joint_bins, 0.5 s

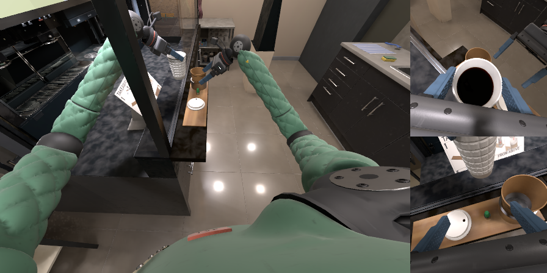R joints 36 40 -14 110 -101 85 -25, 796 -277 1204, 36 66 -66, 88 -48 1, 110. L joints 65 12 -46 88 -105 75 -19, 879 -172 1286, 16 -75 -64, -98 -21 0, 79. Torso joints 818. Base. Camera 139 -32 1572, 59 -23 -77, -36 -93 0

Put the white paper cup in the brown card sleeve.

118 131 125 144 150 140 109 254 143 98 121 90 126 123 118 178 128 128 128 128
